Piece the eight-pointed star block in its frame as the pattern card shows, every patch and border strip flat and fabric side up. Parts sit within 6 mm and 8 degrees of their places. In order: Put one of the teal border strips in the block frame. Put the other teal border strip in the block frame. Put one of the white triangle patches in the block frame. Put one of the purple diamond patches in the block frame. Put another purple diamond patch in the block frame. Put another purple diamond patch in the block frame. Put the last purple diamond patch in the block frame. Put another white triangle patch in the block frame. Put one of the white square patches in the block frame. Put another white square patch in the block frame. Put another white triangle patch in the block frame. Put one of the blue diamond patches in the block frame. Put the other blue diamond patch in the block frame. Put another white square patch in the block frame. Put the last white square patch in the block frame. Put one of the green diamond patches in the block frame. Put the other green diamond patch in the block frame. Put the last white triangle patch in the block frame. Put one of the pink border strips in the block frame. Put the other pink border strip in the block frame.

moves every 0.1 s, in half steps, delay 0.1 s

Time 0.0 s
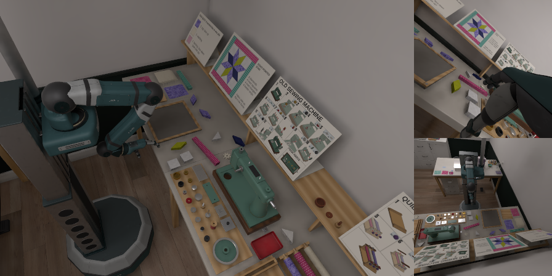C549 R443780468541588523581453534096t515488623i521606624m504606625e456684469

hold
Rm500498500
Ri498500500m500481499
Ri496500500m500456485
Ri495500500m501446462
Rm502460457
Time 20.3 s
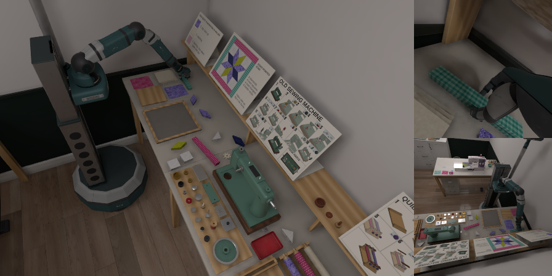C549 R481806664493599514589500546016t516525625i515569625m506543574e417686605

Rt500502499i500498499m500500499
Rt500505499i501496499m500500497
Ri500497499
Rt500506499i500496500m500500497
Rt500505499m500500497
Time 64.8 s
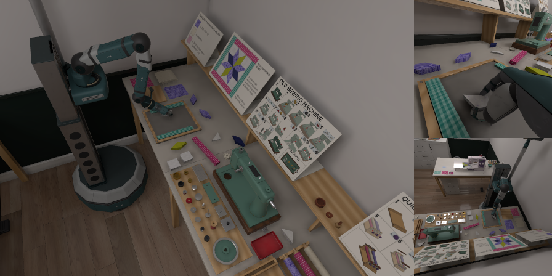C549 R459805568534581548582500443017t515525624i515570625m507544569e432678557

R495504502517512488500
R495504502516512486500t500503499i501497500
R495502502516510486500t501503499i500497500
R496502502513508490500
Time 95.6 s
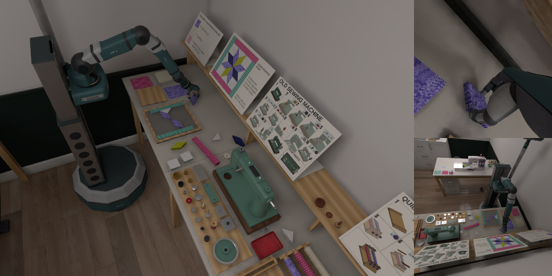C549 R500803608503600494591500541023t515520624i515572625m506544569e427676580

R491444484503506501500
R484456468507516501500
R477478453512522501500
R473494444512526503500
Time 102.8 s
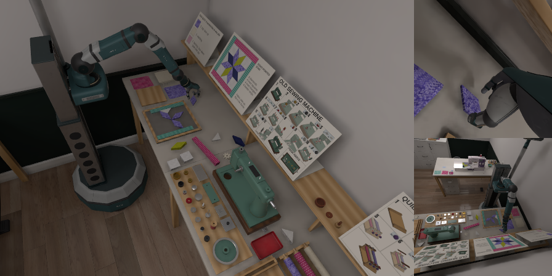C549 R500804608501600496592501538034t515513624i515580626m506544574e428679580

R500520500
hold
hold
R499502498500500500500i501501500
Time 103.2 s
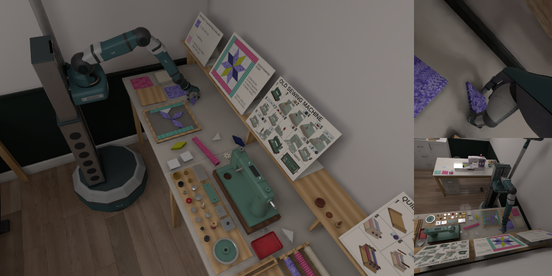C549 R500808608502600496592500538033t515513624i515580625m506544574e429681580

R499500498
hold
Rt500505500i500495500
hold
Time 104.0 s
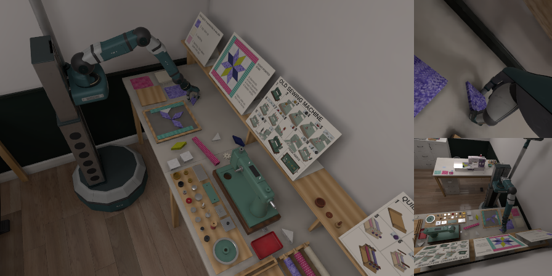C549 R500807608502600496592500538024t515519624i515574626m506544574e429681580

Rt501500500i500494500
Rt500502499i500496499
Rt500504499m500500497
Rt500506499i500496499
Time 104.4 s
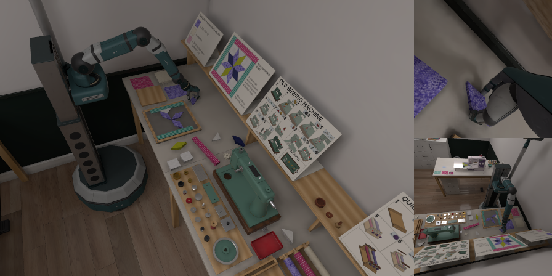C549 R500807608502600496592500538024t515519624i515572625m506544573e429681580

Rm500500497
Rm500500497
Ri501496500
R500498500
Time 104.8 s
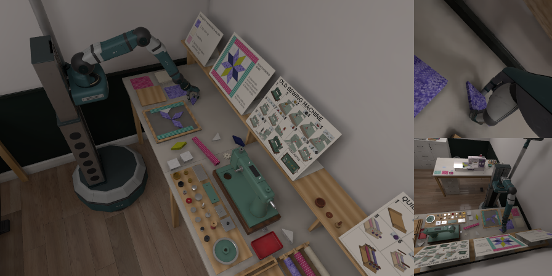C549 R500807608502600496592500538023t515520624i515572625m506544569e429681580

R500484500
R500468500
R498450496
R494440487500502500500
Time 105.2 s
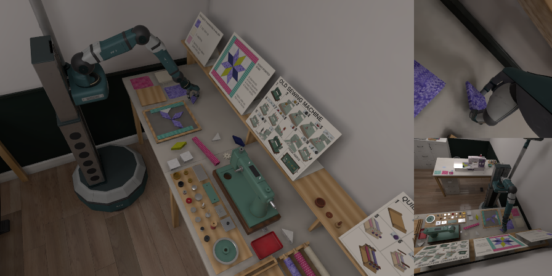C549 R500802608502600496592500538023t515520624i515573626m506544569e427676579

R481452467503508501500
R466472447503514503500
R457490436505516502500
R456498434505516502500
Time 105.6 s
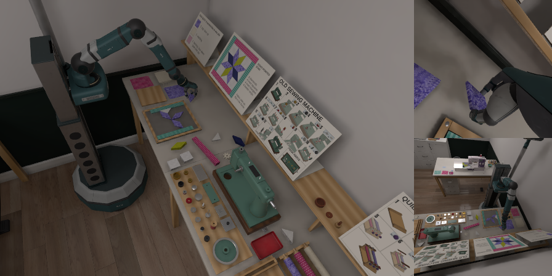C549 R493795599501600499595500530023t515520624i515573626m506544569e424666574

R456500434505516502500
R455500432505518502500
R455500432505518502500
R455500432505518502500
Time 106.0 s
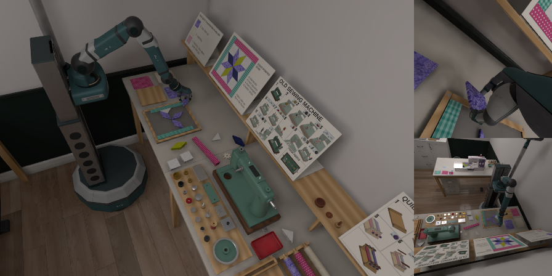C549 R484794585500600503598499518023t515520624i515573626m506544569e422661568

R455500432504520500500
R454500431504520500500
R454502431505520502500
R454504431505522502500
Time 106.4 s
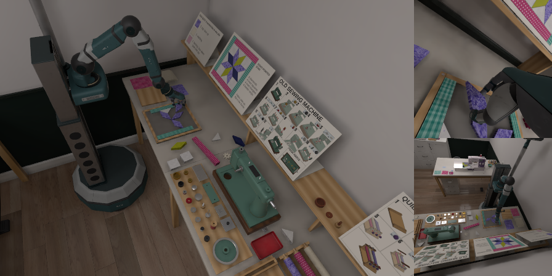C549 R474795572501600506600499503023t515520624i515573626m506544569e421658561

R454502431504522500500
R452500431504522500500
R454500431504524500500
R456500430504524500500
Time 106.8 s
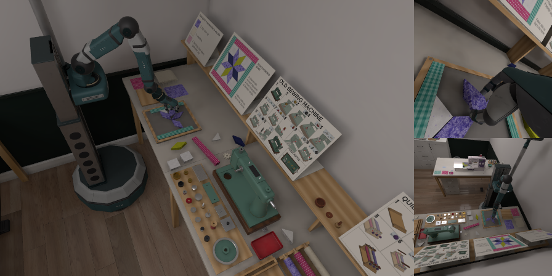C549 R464795558502599510599499487023t515520624i515573626m506544569e420656553

R456500430504524500500
R456502434504524500500
R461518445504522500500
R469536459503516501500
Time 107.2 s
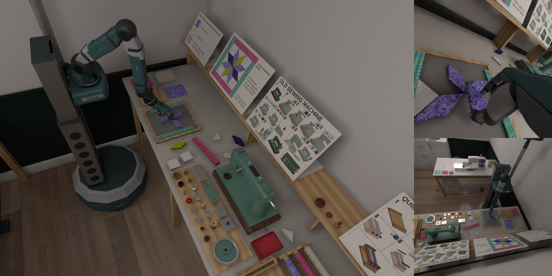C549 R455796546504599513595500470023t515520624i515573626m506544569e419656545

R483540477500508500500
R493532490
R498518496
R500510500
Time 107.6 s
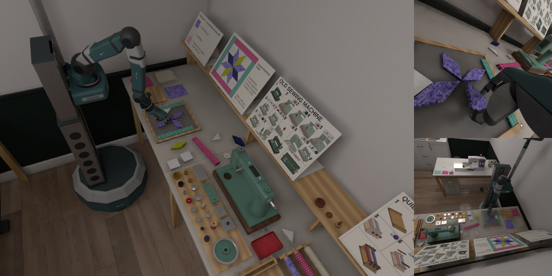C549 R453803543505599513594500467023t515520624i515573626m506544569e424663542

R503508501
R503508501
R505506502
R506506504500498500500
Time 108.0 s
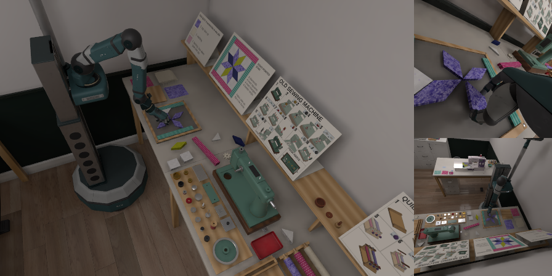C549 R454804543505599513594500467023t515520624i515573626m506544569e425664542

R507504506
R504502505
hold
hold
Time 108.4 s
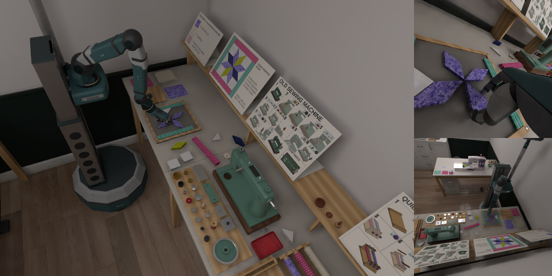C549 R455805544505599513595500468023t515520624i515573626m506544569e425665543

hold
R501500502
R503502503500498500500
R504502505
R502502505
hold
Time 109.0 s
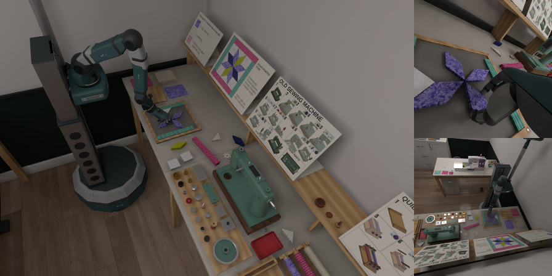C549 R455805545504599513595500468023t515520624i515573626m506544569e425665543

hold
hold
Rt500502500i500497500
Rt499500500i500499500
Rt500498500i500502500
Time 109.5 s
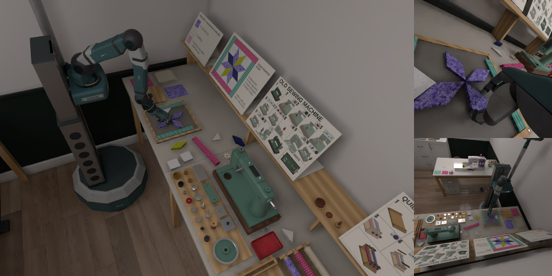C549 R455805545504599513595500468023t515520624i515573626m506544569e425665544

Rt500496500i500505500
Ri500504500
Rt500499500i500503500m500500501
Rt501500500m500500503
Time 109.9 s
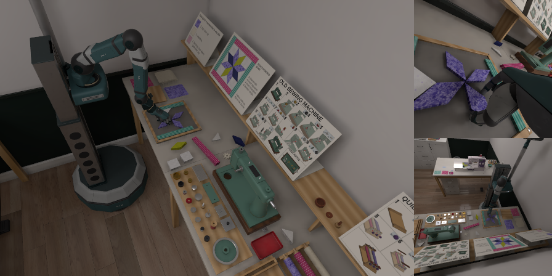C549 R455805545504599514595500468029t514516624i515577626m506544569e425665544

Rt501500500m500500504
Rm500500504
hold
hold
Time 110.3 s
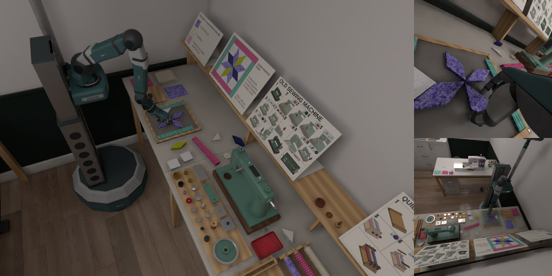C549 R455805545504599514595500468029t515516624i515578626m506544573e425665544

R500482500
R501464497
R499444487500504500500
R494436472500508500500
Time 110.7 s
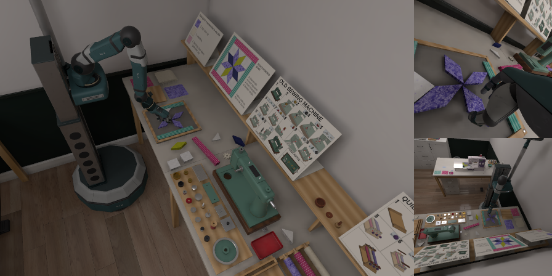C549 R455799544505599513595500468029t515516624i515578626m506544574e421659543

R489444446502516499500
R487464425502524499500t500501500i500498499
R485476412502528499500
R484482409502528499500i500499500
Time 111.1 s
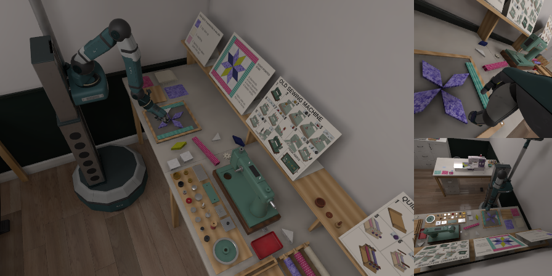C549 R453790531507599514589500454028t515517624i515576625m506544574e413651536

R483484407502528499500
R482486405500528500500
R479486407500526500500
R473488409500526500500
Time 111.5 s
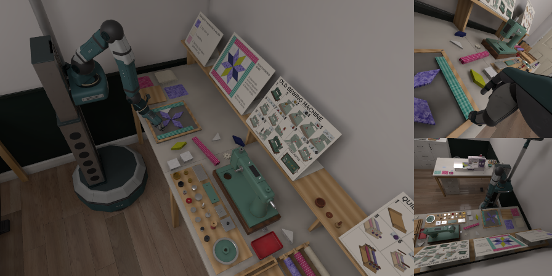C549 R450786512511599513578500437028t515517624i515576626m506544574e406648527

R463490411500526500500
R452492412500526500500
R444496418500526500500
R439498422498526501500
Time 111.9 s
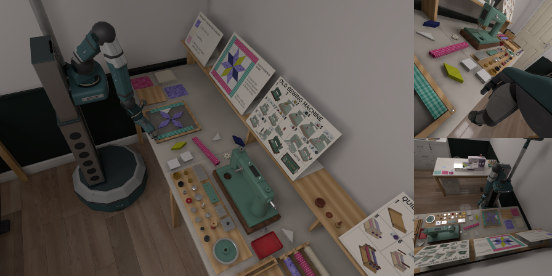C549 R441785495513598512564501423028t515517624i515576626m506544574e400647518

R440500424498524501500
R443500425498524501500
R444500427500524500500
R446500432498522501500
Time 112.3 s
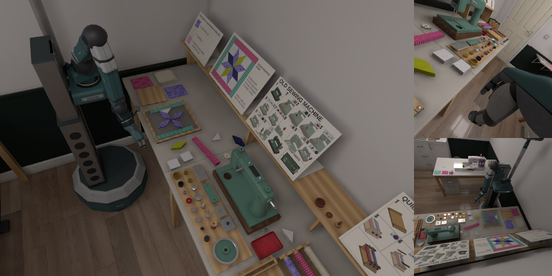C549 R430785480515598509550500413028t515517624i515576626m506544574e393647511

R455500448498516501500
R468500462498512501500
R482500479
hold
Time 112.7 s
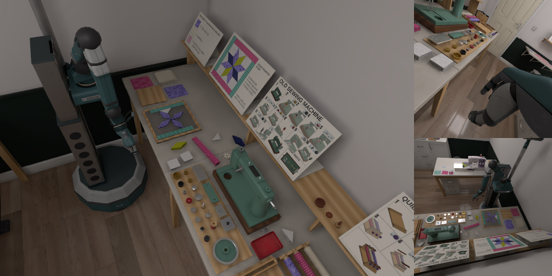C549 R423785472516598507542500409028t515517624i515576626m506544574e389647507

hold
hold
hold
B500500504
B500500511
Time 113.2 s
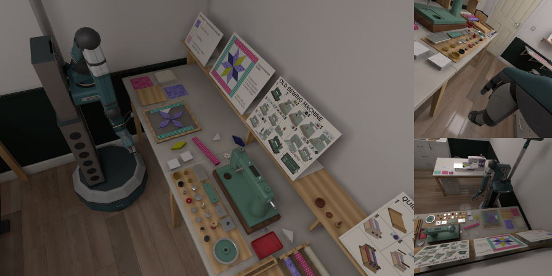C549 R423785472516599507542500409028t515517624i515576626m506544574e389647507

B500500520
B500500529
B500500537
B500500544
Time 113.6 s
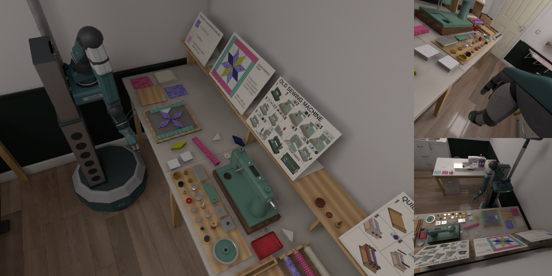C549 R429785479515599508549500413028t515517624i515576626m506544574e392647511

B500500550
R501500502 B500500557
B500500564
B500500569
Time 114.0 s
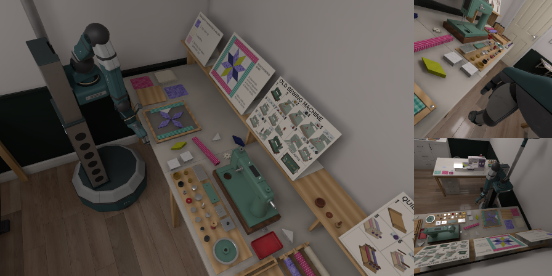C549 R439785494514598511562500422028t515517624i515576626m506544574e397647520

B500500574
B500500578
B500500581
R501500502 B500500584
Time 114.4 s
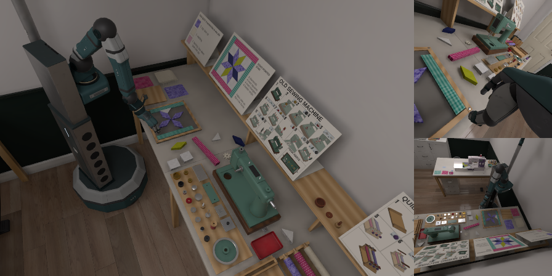C549 R448785517511598513578500438028t515517624i515576626m506544574e401647533

B500500586
B500500586
B500500587
B500500586
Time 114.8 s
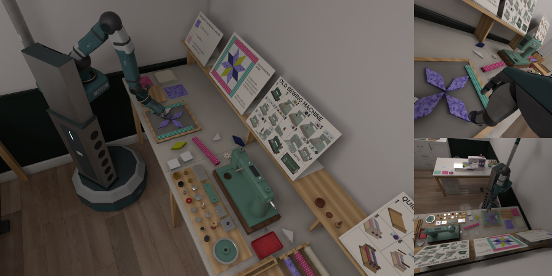C549 R452785546507598516591500459028t515517624i515576626m506544574e403647549

B500500585
B500500583
B500500579
B500500575
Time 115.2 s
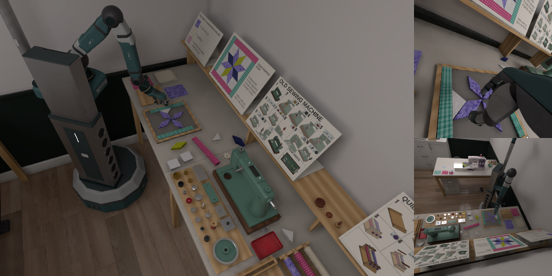C549 R449785572503598517598500482028t515517624i515576626m506544574e401647564

B500500571
B500500565
B500500559
R500500500 B500500553
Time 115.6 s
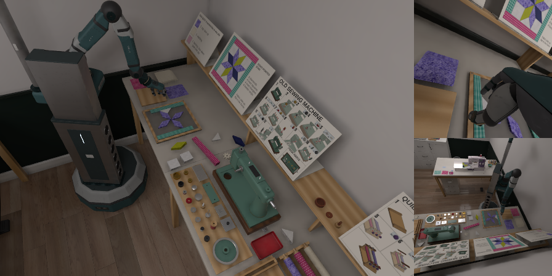C549 R442785593500598517600500501028t515517624i515576626m506544574e396647576

B500500545
B500500538
R502500499 B500500530
B500500523
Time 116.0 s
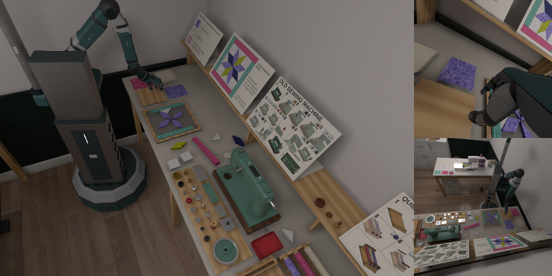C549 R436785605498599517599500513028t515517624i515576626m506544574e393647582

B500500514
B499500507
B493500505
B482500510
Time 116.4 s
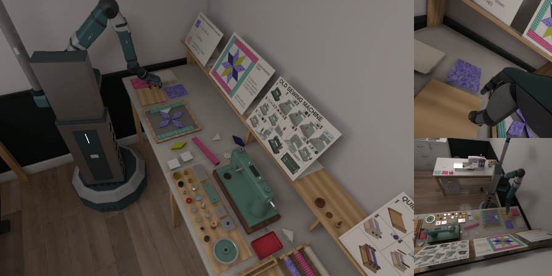C549 R435785607498599517599500516028t515517624i515576626m506544574e392647583

B469499517
R500498496 B457499525
R499498498 B447499530
B440498533
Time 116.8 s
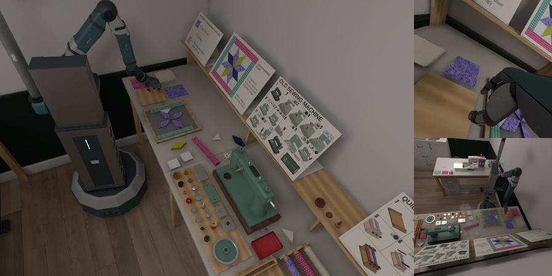C549 R433785596497599517598500522028t515517624i515576626m506544574e392647570

B434498538
B433498538
B435498537
B439498536
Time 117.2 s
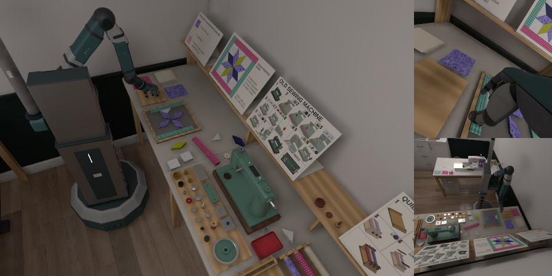C549 R433785580495598516595500533028t515517624i515576626m506544574e395647549

B447498531
B457499524
B468499517
B480500510
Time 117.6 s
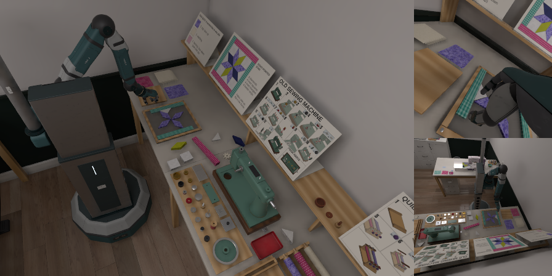C549 R434785568493598516592500540028t515517624i515576626m506544574e398647535

hold
hold
hold
R502500499
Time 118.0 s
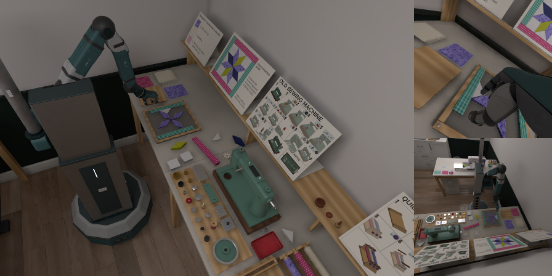C549 R434785567493599516592500540028t515517624i515576626m506544574e398647533

hold
hold
hold
R515500494500504500500
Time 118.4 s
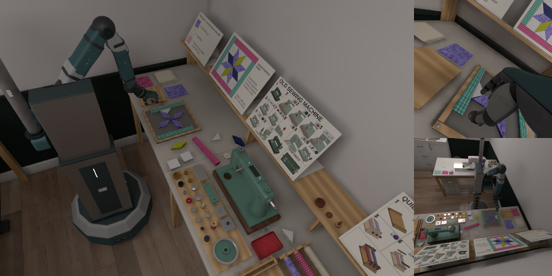C549 R434785567493599516592500540028t515517624i515576626m506544574e398647533

R532502484500508500500
R553504477500512500500
R570506471500516500500
R578506468500516500500
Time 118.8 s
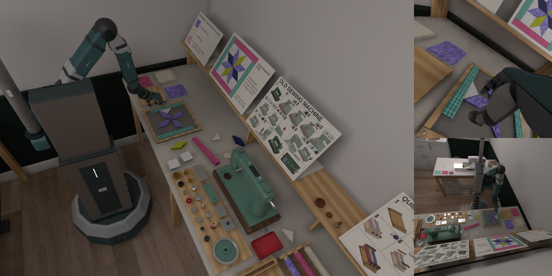C549 R444786563494598516595500533028t515517624i515576626m506544574e403649530

R581508466500516500500
R582508464500516500500
R582508462500516500500
R585504460499516498500
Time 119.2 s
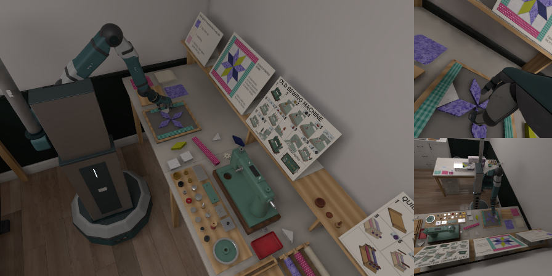C549 R461787556496598517598500521028t515517624i515576626m506544574e409653525

R585504460499514498500
R583504461499514498500
R582506462500514500500
R583506461500514500500
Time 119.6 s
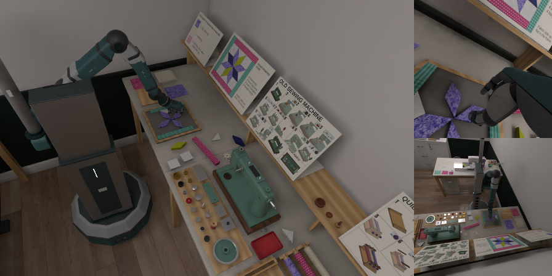C549 R478788549498599517599500511028t515517624i515576626m506544574e415657521

R583506461499512498500
R583506461499510498500
R584504463499510498500
R582506464499510498500
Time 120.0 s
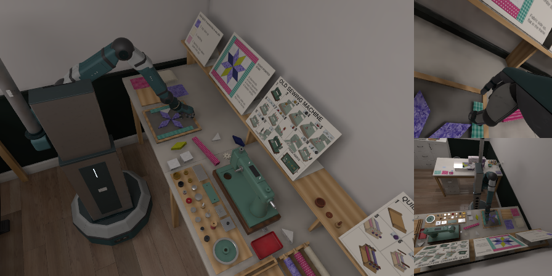C549 R495790541499599517600500503028t515517624i515576626m506544574e421664516

R582506462500510500500
R579506461500510500500
R579506461501510497500
R580508463501510497500
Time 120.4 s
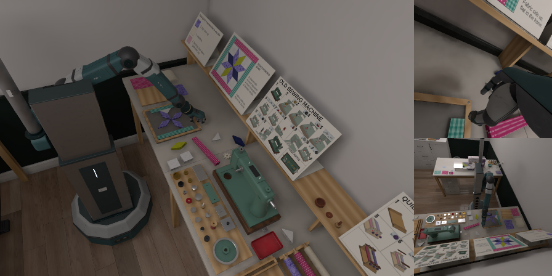C549 R512791534500599517600500496028t515517624i515576626m506544574e427673512

R581508464499508498500
R581508464499508498500
R579508465499508498500
R579514465499506498500
